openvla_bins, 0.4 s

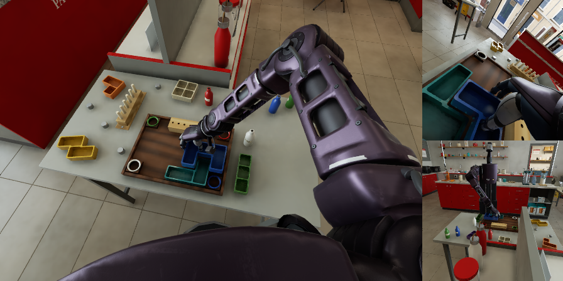R -65 27 703, 2 56 83, -95 -24 18, 45, tips 8 13 107, 23 69 107, 2 71 106, -8 34 56, -18 33 50. Base. Camera 699, 0 -48 -88

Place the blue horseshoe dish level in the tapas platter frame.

128 131 133 128 128 128 94 128 128 128 128 128 128 128 128 128 128 128 128 128 128 128 128 128 128
